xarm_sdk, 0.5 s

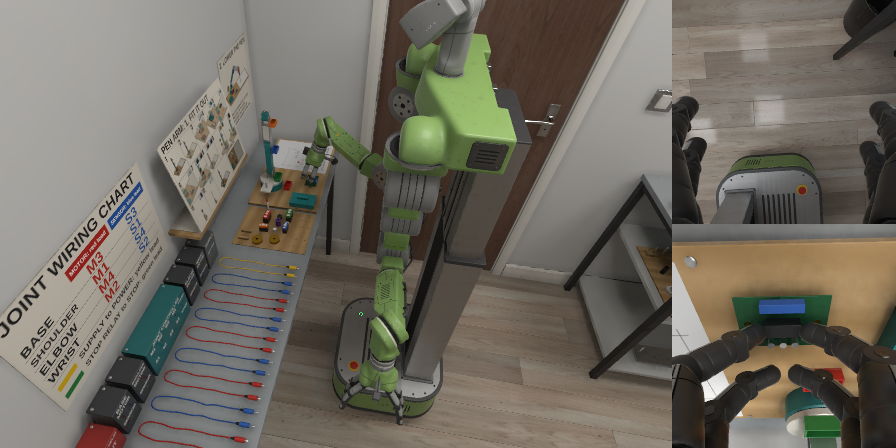R 442 -391 35, 30 -1 -95, 0 100 0, 25, tips 18 -21 146, 18 20 146, -18 10 143, -18 -11 143. L 88 490 22, 3 34 -94, 100 -9 0, 126, tips 18 74 147, 18 -74 147, -18 -74 147, -18 74 147. Base. Camera 157 902 1082, 8 -70 -71, -99 -16 4
right.set_servo_cartesian([441.8, -390.5, 35.5, -179.7, 17.4, 180.0])
right.set_gripper_position(168)
right.move_thumb(18.4, -21.0, 146.0)
right.move_index(18.4, 20.0, 145.9)
right.move_middle(-18.4, 10.5, 143.2)
right.move_ring(-18.4, -10.9, 143.2)
left.set_servo_cartesian([88.0, 490.3, 21.7, -179.7, -20.2, 84.8])
left.set_gripper_position(850)
left.move_thumb(18.4, 74.0, 146.6)
left.move_index(18.4, -74.1, 146.5)
left.move_middle(-18.4, -74.1, 146.5)
left.move_ring(-18.4, 74.1, 146.5)
base.move(0.0, 0.0, 0.0)

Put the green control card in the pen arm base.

right.set_servo_cartesian([442.3, -389.2, 39.0, -179.7, 17.4, 180.2])
right.set_gripper_position(277)
right.move_thumb(18.4, -28.8, 146.9)
right.move_index(18.4, 27.7, 146.8)
right.move_middle(-18.4, 13.1, 143.2)
right.move_ring(-18.4, -12.7, 143.2)
base.move(0.1, -0.1, 0.0)
